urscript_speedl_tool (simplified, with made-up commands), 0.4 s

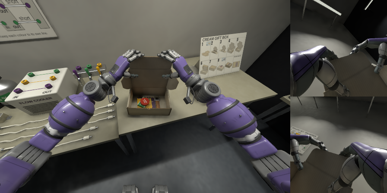R 84 262 409, -64 38 67, -26 -93 27, 90, tips 15 -5 124, 21 102 125, 4 98 126, -12 99 122. L -32 262 412, 67 37 64, -26 93 -26, 89, tips 15 4 125, 21 -101 125, 4 -98 125, -13 -99 122. Base. Head 0 50. Camera 521, 0 76 64, 100 0 0

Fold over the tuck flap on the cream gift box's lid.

right: speedl(in_tool([0.115, -0.102, -0.083, 0.01, 0.01, 0.00]), a=5)
right: rq_move(22)
right: set_thumb([0.000, 0.000, 0.000])
right: set_index([0.000, -0.005, 0.000])
right: set_middle([0.000, 0.000, 0.000])
right: set_ring([0.000, 0.000, 0.000])
left: speedl(in_tool([0.114, 0.103, -0.083, -0.02, 0.00, 0.01]), a=5)
left: rq_move(25)
left: set_thumb([0.000, 0.000, 0.000])
left: set_index([0.000, 0.005, 0.000])
left: set_middle([0.000, 0.000, 0.000])
left: set_ring([0.000, 0.000, 0.000])
set_base([0.000, 0.000, 0.000])
set_head([0.00, 0.00])
